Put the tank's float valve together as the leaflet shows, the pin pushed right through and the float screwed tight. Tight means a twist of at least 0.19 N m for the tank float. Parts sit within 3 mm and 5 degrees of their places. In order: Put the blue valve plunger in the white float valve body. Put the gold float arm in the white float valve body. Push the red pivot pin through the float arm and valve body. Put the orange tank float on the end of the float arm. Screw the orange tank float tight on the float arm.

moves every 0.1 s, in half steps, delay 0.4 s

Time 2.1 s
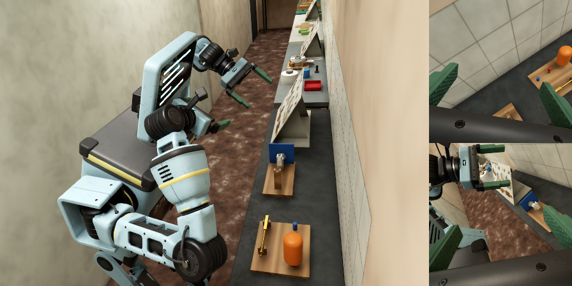C530 R485601463546531583572541445110e473647376 L525612509568556453427542446110e449594600

hold
B500501500
B499503500
B498507501
B497511502
B497514502
B496517502
B495520503
B495523504
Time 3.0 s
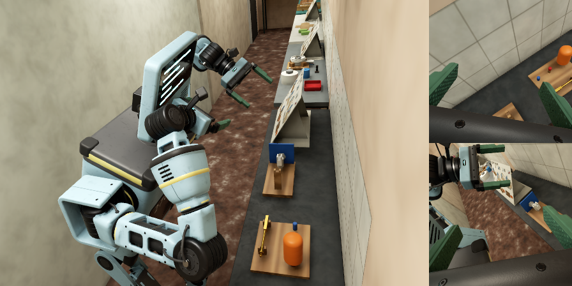C530 R485601464546531583572541445110e474647377 L525612510568556453427543446110e449594602

B494526504
B493529504
B493531504
B493532504
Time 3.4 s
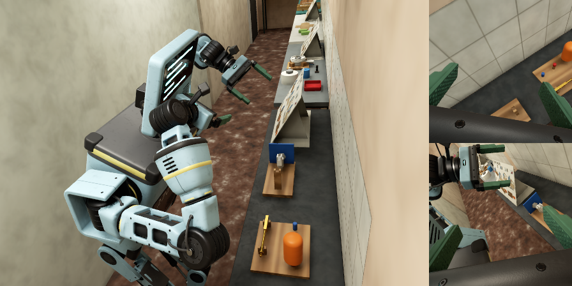C530 R487601473545531584573541445110e476647388 L526612520568556454428542446110e449594613

B492534505
B491536505
B491537505
B491537505
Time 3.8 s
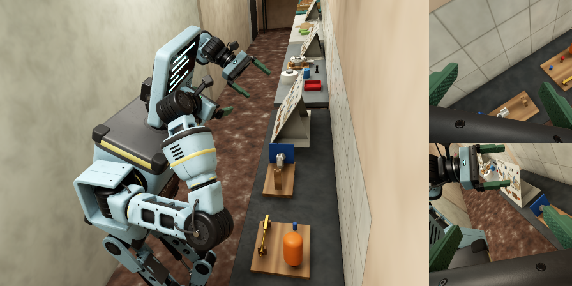C530 R488601486544531584574541446110e478647399 L527612533569556454428542445110e449594623

B491538506
B491538506
B491538505
B491538505
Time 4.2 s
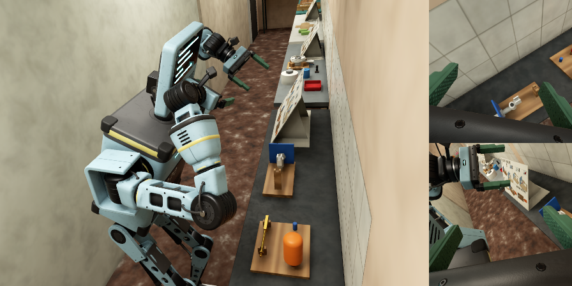C530 R490600506543531585575541447110e482647420 L528612553569556455429542443110e449594644

B491537505
B491536505
B491535505
B492533505
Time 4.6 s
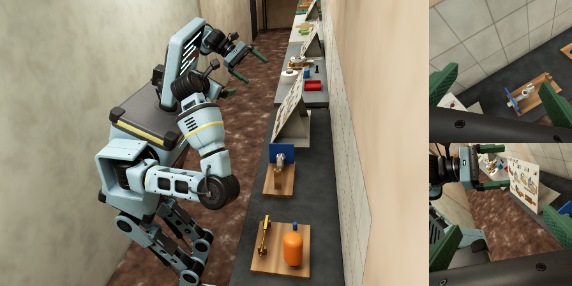C530 R492601524541531586575541449110e485647439 L529612572570556457430542442110e448594662

B493531505
B493529504
B494527503
B495524503
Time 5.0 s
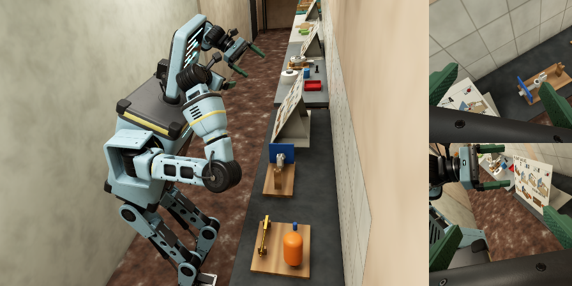C530 R493601542540531586576541450110e488647456 L529612590571556458431542441110e447594678

B495521503
B496517503
B496514502
B497511502
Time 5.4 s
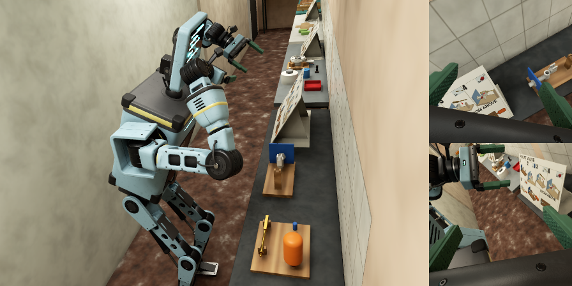C530 R494600556539532587577541451110e490647469 L530612604571556458432542440110e447594691

B498508501
B499505501
hold
hold
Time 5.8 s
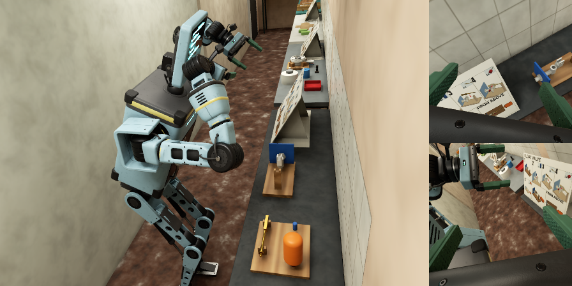C530 R494601564538532587577541451110e490647476 L530612613572556459432542440110e446594698

hold
hold
hold
E499501
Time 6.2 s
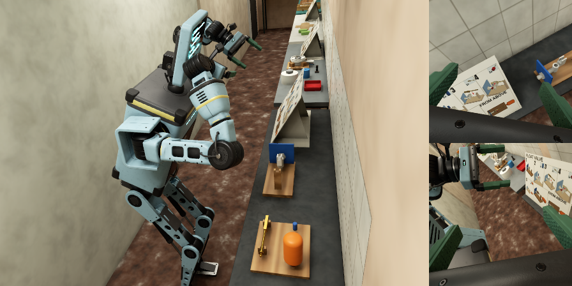C530 R495601566538532587577541451110e491647478 L530612615572556459432542440110e446594699

E486510
E462529
E437548
E429554
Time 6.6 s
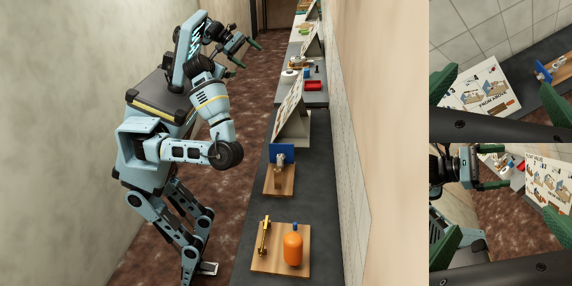C530 R494601565538531587577541451110e491647478 L530612615572556459432542440110e446594699

E443543
hold
hold
hold
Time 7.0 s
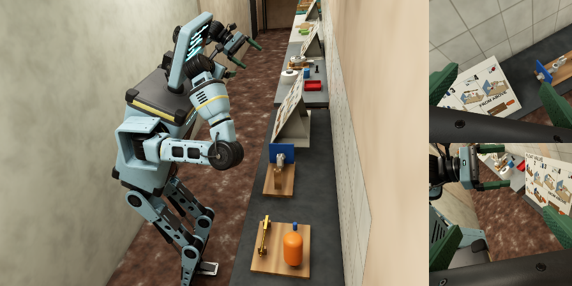C530 R494601565538531587577541452110e491647478 L529612615572556459432542440110e446594699

hold
hold
hold
R502504495500500500495
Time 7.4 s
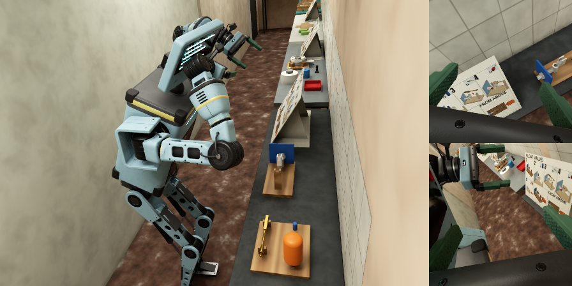C530 R494601565538531587577541452110e491647478 L529612615572556459432542440110e446594699

R514526470494502501500
R525550444488502502494
R532564427486502503500
R535568421484504504495
R535570421483504502500
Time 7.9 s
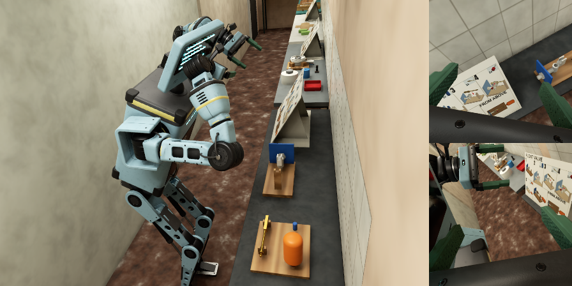C530 R496603563538533586577540450105e490649475 L529612615572556459432542440110e446594699

R533570421483502502494
R533570421483502502500e458550463
R535568421483504502495e458546468
R535570421482504505500
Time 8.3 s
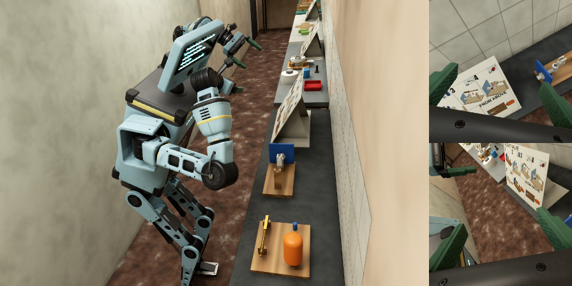C530 R503618546540544581575536444094e482661464 L530612615572556459432542440110e446594699

R535570421484504504494
R535570421483504502500
R535570421483504502495
R533568421483504502500
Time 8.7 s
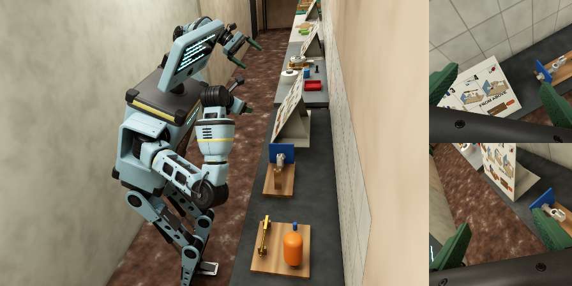C530 R510633529540554574573530438083e472671457 L530612615572556459432542440110e446595699

R534570419481504503494
R535570421481504503500e457508475
R535570421484504504494e453498471
R533568421484504504500
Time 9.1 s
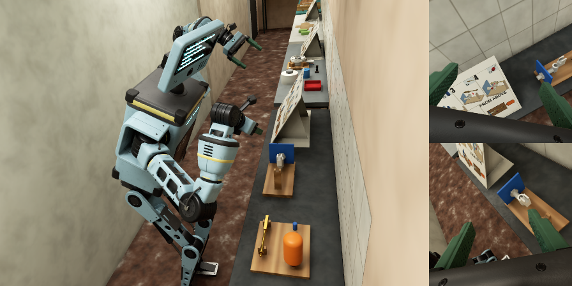C530 R517649511541564566571523433072e461678451 L529612615572556459432542440110e446595699

R532568420483504502495
R533568421483504502500
R534570419483504502494
R534568419483504502500
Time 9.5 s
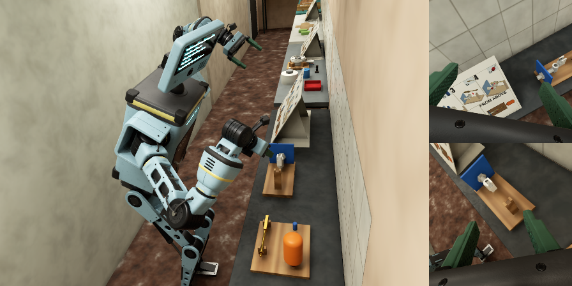C530 R525664493540573556569517429060e452679445 L529611615572556459432542440110e446595699

R534568419483504502495
R534568423481504503500
R532570429480504506500
R530578446479502511500
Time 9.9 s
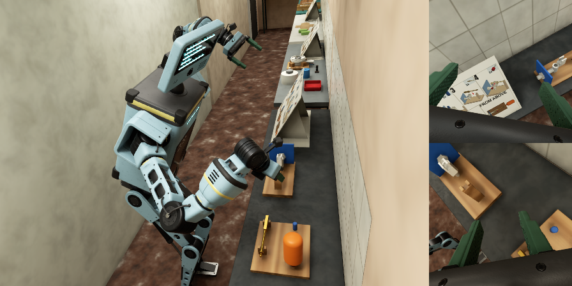C530 R532679475540580545567509426049e448680444 L530612615572556459432542440110e446595699

R526580468479502516500
R521570489479502516500
R514552504482500514503
R505526506491500509500
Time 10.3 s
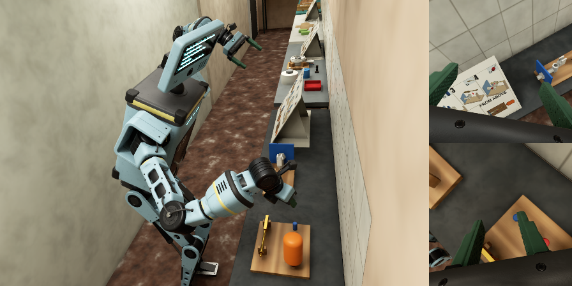C530 R539695460536587533565502424044e450680445 L529612615572556459432542440110e446595699

R502506504497500504494
R500500500
R500500500
hold
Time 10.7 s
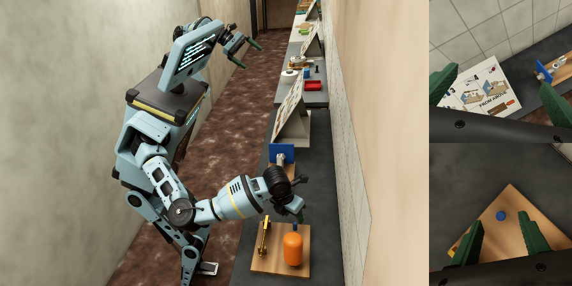C530 R542707459526594523565500424047e455681448 L530612615572556459432542440110e446594699

hold
R501514502
R503528505
R505532506
R507526505
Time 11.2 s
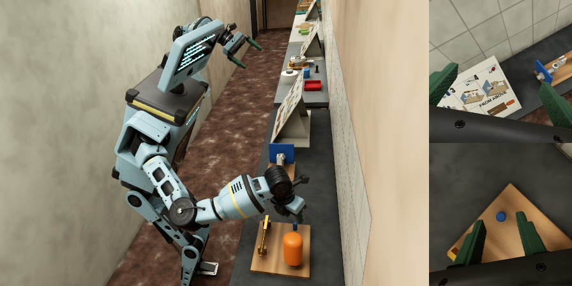C530 R542707459526594522565500424042e455681448 L530612615572556459432542440110e446595699

R505526506
R505522506
R504512503
hold
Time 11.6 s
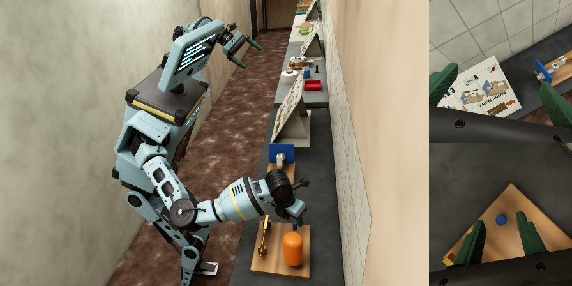C530 R542711459526594522565500424042e455683449 L529612615572556459432542440110e446595699

R500500500
R500500500500500500465
hold
hold
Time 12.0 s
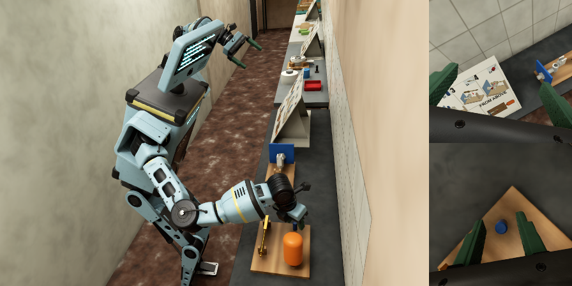C530 R544716460526594522565500424042e455684450 L530612615572556459432542440110e446595699

hold
hold
hold
hold
hold
